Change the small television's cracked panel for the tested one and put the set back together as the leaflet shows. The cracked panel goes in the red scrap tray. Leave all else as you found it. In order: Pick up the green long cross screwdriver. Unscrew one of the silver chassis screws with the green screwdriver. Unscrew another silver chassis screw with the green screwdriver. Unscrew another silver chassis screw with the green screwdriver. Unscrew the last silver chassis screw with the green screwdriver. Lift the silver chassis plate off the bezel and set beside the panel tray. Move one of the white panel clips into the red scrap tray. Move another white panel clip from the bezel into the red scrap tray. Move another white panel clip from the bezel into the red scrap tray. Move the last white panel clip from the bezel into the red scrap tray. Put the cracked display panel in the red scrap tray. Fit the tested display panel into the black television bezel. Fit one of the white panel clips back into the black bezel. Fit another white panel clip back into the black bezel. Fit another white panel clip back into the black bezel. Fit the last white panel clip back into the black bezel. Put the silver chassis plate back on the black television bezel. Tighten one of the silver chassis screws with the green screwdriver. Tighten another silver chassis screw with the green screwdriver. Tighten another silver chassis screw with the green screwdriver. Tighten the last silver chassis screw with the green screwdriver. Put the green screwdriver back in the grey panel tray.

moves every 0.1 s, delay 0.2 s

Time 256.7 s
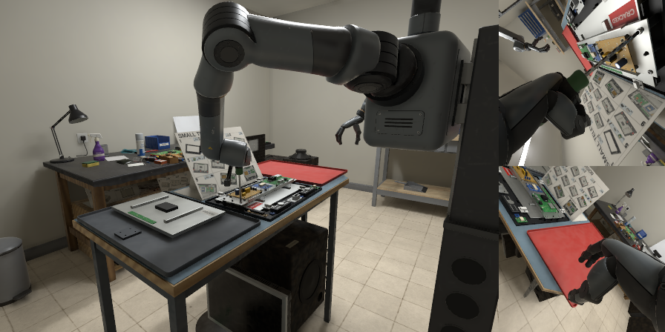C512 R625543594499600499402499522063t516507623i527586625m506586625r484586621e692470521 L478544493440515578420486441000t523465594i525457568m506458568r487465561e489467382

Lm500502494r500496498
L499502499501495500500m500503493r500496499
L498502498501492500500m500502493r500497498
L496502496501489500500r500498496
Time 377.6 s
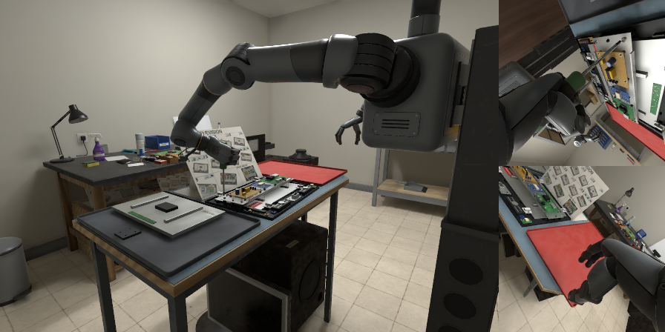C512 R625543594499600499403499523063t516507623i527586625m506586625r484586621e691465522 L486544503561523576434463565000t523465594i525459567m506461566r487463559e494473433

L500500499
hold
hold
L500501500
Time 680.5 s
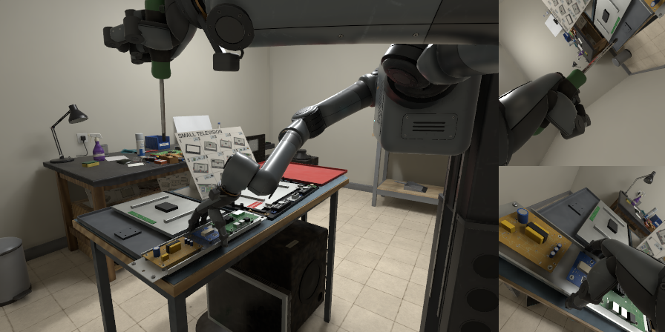C512 R470583420502600494422505562096t517495623i530613619m506613620r481614617e546511475 L449476350402513489510488401000t523465594i525456566m506461566r487462560e580478306

R500500500t501522502i501489504m500494501r498498501
Rt500505501i500498501m500499500r500499500e497497500
R501500501t500499500i500501500m500501500r500501500
Rt500499500i500501499m500502499r500502499
Rt500499500i500502498m500502498r500503498
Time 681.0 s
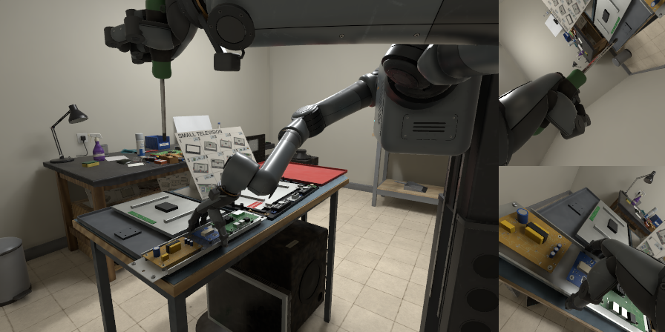C512 R470584420501600493422505562096t516494623i530614618m506613620r481614617e546510475 L449476350402513489510488401000t523464594i525456566m506461566r487462560e580478306

Rt500499501i500502498m500503498r500503498
Rt500494499i501508494m500507495r499507495
Rt501482492i502513490m500512491r499508494
Rt501479489i501511492m500510493r499508494
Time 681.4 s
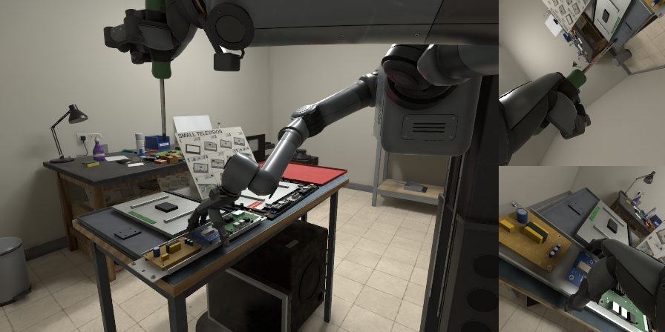C512 R470584420501600494422505562096t516490623i530616616m506616618r481618615e546510475 L449476350402513489510488401000t523464594i525456566m506461566r487462560e580479306

Rt500487494i501505497m500505497r500504497
R500500500500501500500i500499501m500499501r500499500
Rt500501501i500496503m500496503r500497502
R500499500500500500500i499496503m500496503r500496503
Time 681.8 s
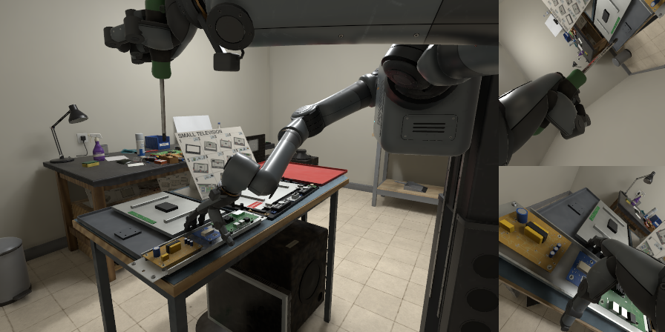C512 R470584420501600494422505562096t517472614i532628608m506627611r480626609e546510475 L449476350402513489510488401000t523464594i525456566m506461566r487462560e580479306

Rt500501500i499496504m500496504r500496503
Rt500501500i499496504m500496503r500497503
Ri499495504r500498502
hold
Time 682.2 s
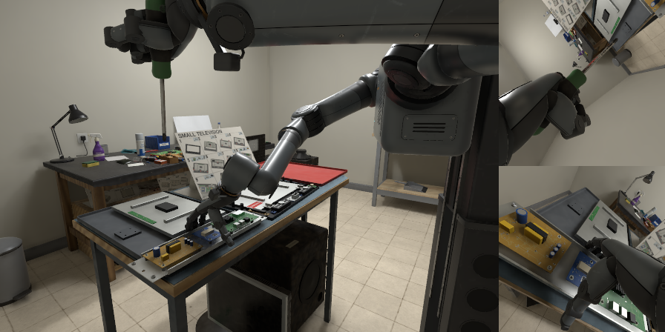C512 R470584420501600494422505563096t517473615i531623612m506622615r481621612e546510475 L449476350402513489510488401000t523464594i525456566m506461566r487462560e580479306

hold
hold
hold
hold
Rt500498499
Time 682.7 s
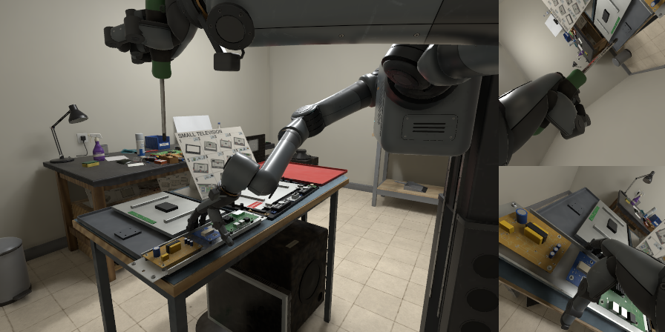C512 R470584420501600494422505563096t517474615i531619615m506620617r481620613e546510475 L449476350402513489510488401000t523464594i525456566m506461566r487462560e580479306

hold
hold
R501494500e497493502
R501488500e495488505
R501482500e494488507
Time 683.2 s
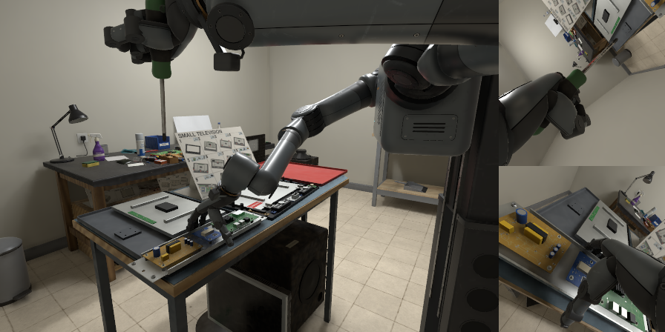C512 R470583420501600494422505563096t517474616i531619615m506620617r481620613e546510475 L449476350402513489510488401000t523465594i525456566m506461566r487462560e580479306

R502479501
R503476505
R505476510
R507478515
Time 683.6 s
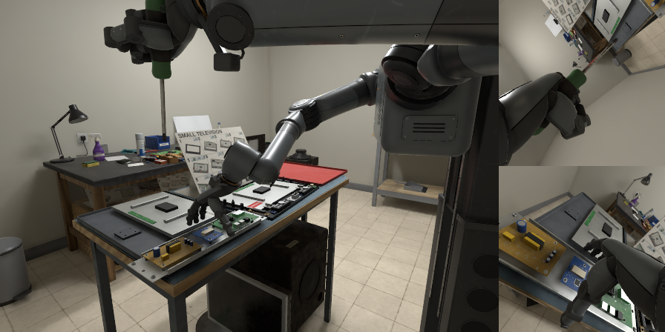C512 R471575421501600494422505563096t517474616i531619615m506620617r481620613e544505478 L449476350402513489510488401000t523465594i525456566m506461566r487462560e580479306

R510482518500498500500
R513486519501493500500
R514491519502487500500e504490534
R513496519502485500500e506490534
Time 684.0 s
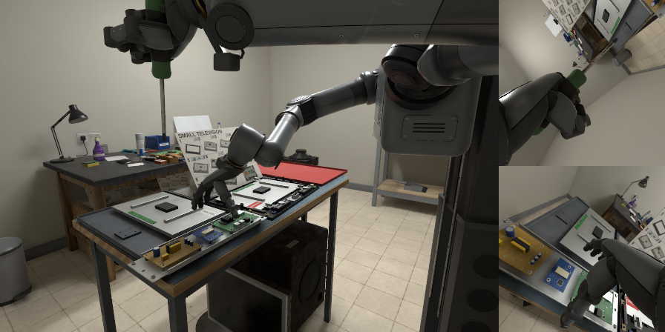C512 R474566427501600494421504561096t517474616i531619615m506620617r481620613e543501489 L449476350402513489510488401000t523465594i525456566m506461566r487462560e580479306

R512500518502484500500e507492531
R512501517502484500500
R512500517501485501500
R512500517501485501500
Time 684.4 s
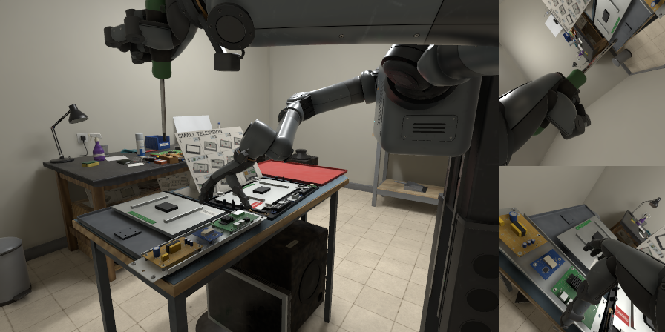C512 R480565436501600497409502541096t517474616i531619615m506620617r481620613e545498503 L449476350402513489510488401000t523465594i525456566m506461566r487462560e580479306

R512500517502484500500
R512498516502484500500
R512499517502485500500e514488525
R512500517502485501500e514488523
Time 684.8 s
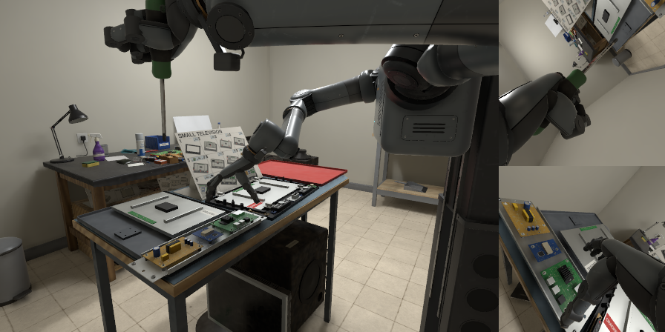C512 R485565443500600500402500518096t517474616i531619615m506620617r481620613e550495516 L449475350402513489510488401000t523465594i525456566m506461566r487462560e580479306

R511501517501484501500
R511502517501484500500
R512501517502485500500
R512500517502485501500
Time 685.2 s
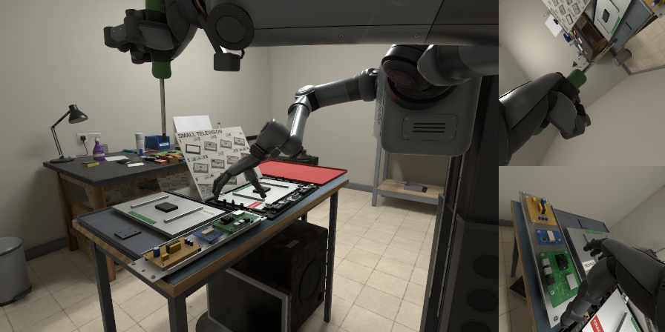C512 R490565450498600502400498494096t517474616i531619615m506620617r481620613e557491526 L449476350402513489510488401000t523465594i525456566m506461566r487462560e580479306

R511499516501484501500
R511499516501484500500
R510499517502485500500e515483514
R510500517502485501500
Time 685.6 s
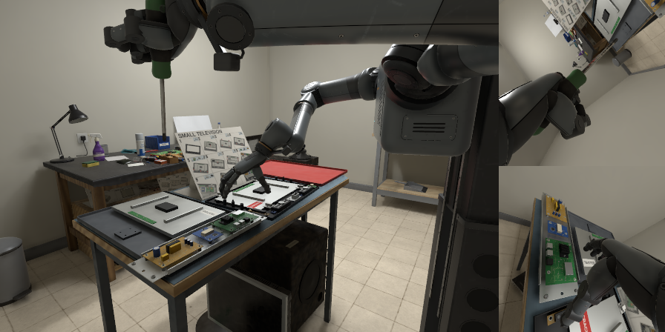C512 R495565458496600504405497470096t517474616i531619615m506620617r481620613e565487534 L449476350402513489510488401000t523465594i525456566m506461566r487462560e580479306

R511500517501484501500
R512499517501484500500
R513499518502485500500
R513500518502485501500
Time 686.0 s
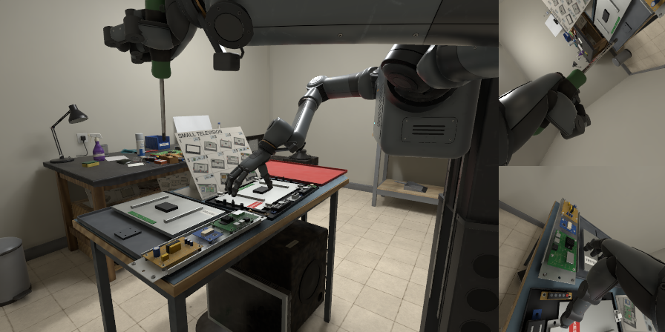C512 R500565465493600506415497448096t517474616i531619615m506620617r481620613e572481540 L449475350402513489510488401000t523465594i525456566m506461566r487462560e579479306

R513500517502485501500
R514501516502485500500
R513502517502485500500
R513504517501487500500
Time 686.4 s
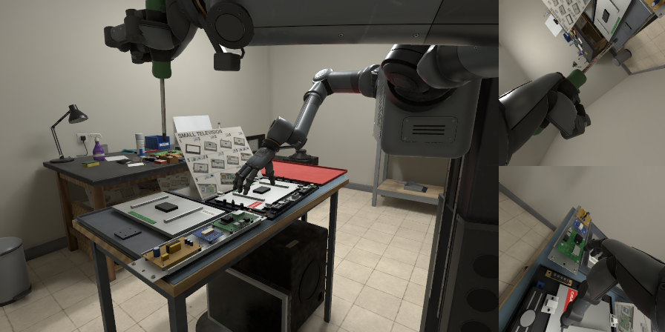C512 R505564473490599507429498429096t517474616i531619615m506620617r481620613e578474544 L449475350402513489510488401000t523465594i525456566m506461566r487462560e579479306

R513506516501491500500
R512509514
R510511510500499499500
R506508505
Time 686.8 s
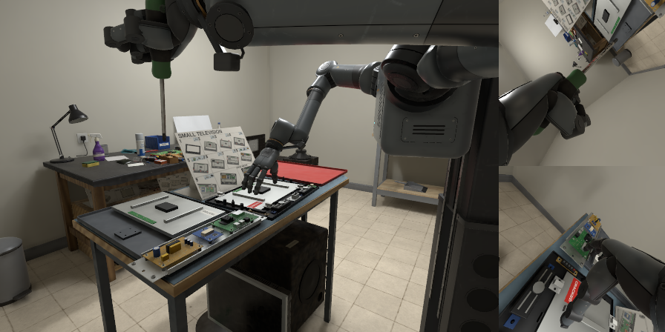C512 R511567480488599507442499418096t517474616i531619615m506620617r481620613e582466545 L449476350402513489510488401000t523465594i525456566m506461566r487462560e579479306

R502503502
hold
hold
hold
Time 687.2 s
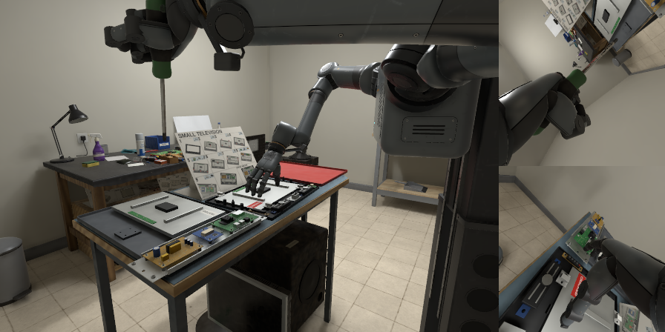C512 R513569482489599507443499418096t517474616i531619615m506620617r481620613e584467546 L449475350402513489510488401000t523465594i525456566m506461566r487462560e580479306

hold
Rt500501500i500499501m500499501
Rt500503502i500496503m500488503r501492503
Rt500508504i499492506m500449495r504459503
Rt500510505i499489507m500431472r506427479
Rt500510504i499489505m500441457r505432454
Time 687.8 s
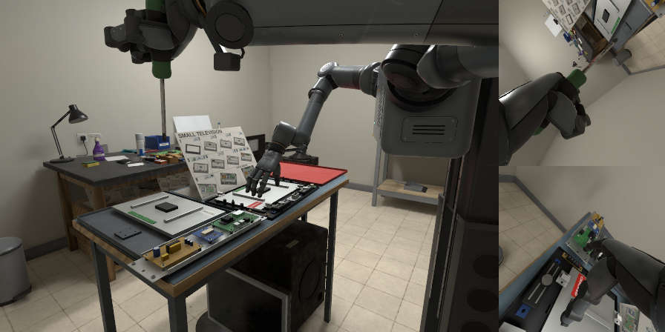C512 R513569482489599507443499418096t517476617i530617617m506613619r481615615e584467546 L449475350402513489510488401000t523464594i525456566m506461566r487462560e580479306

Ri499493503m500472467
hold
Rm500498493
Rr500500494
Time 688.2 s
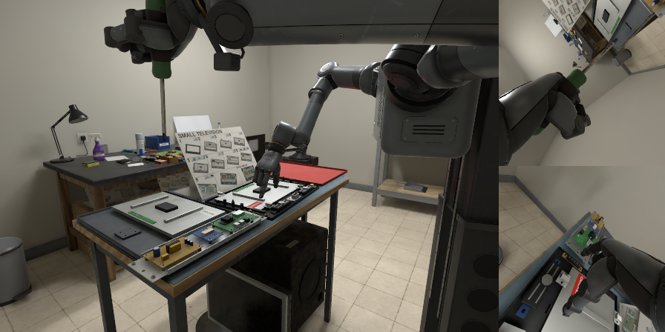C512 R513569482489599507443499418073t517486621i529606623m506545580r487541574e584467546 L449475350402513489510488401000t523464594i525456566m506461566r487462560e579479306

hold
hold
Rr500500499
hold
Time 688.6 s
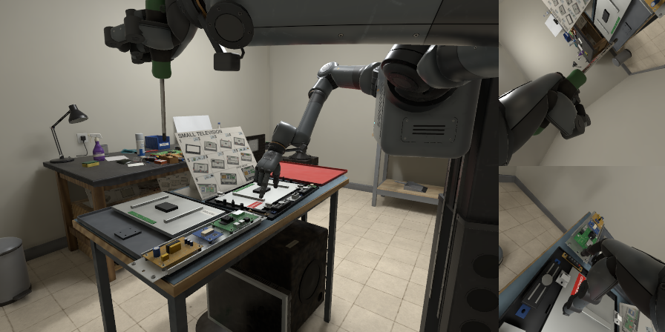C512 R513569482489599507443499418071t517487622i529606624m506544575r487540567e584467546 L449475350402513489510488401000t523464594i525456566m506461566r487462560e579479306

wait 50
R500501500500502501500t499512502i499495501
R500502500500504501500t499518502i499490501
R500504500499505500500t500518502i499488501
R499504500499507500500t500513500i499487500
R499504500499508501500t500512500i499488500
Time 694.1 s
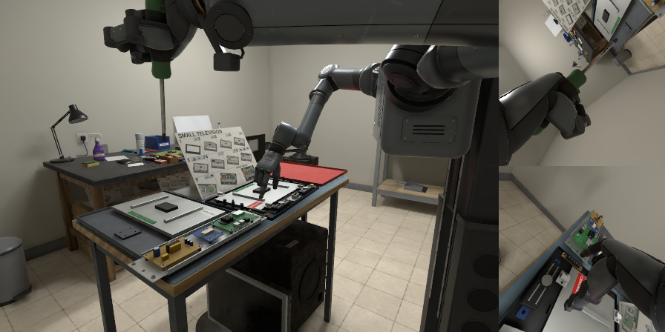C512 R513570482489599507440499420060t517496623i528600625m506544575r487540567e585470547 L449476350402513489510488401000t523465594i525456566m506461566r487462560e579479306

R500504501499508501500t500515500i499488500
R501505501499508501500t500516500i499488500
R501505501499507501500i499488500
R500505501499506501500t500507500i499488500
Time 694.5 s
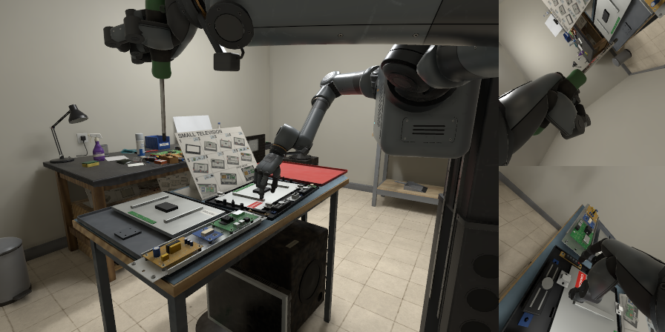C512 R513572482489599507432498427035t517513624i527585625m506544575r487540567e589477548 L449476350402513489510488401000t523465594i525456566m506461566r487462560e579479306

R499505501500505501500t500506500i499488500
R500506500t500501499i499495499
R500505500t501515496i499484496m500500497r500500498
R500504501t500501500i500498500m500500499r500500501
